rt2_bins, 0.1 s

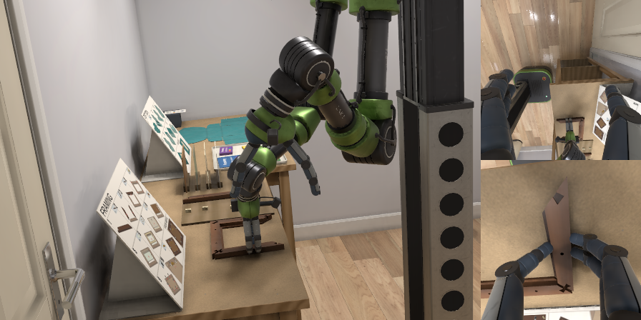R 394 49 824, 0 0 -100, -1 100 0, 23, tips 0 -20 145, 12 20 146, -12 20 146. L 358 496 1132, 2 2 -100, 99 -14 2, 126, tips 0 75 145, 12 -74 147, -12 -74 147. Base. Camera 446 1558 1502, -3 -96 -28, -99 6 -11

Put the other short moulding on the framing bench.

0 129 128 128 128 128 127 238 128 128 128 128 128 128 128 128 128 128 128 128 128 128 128 0 128 128 128 128 128 128 128 128 128 128 128 128
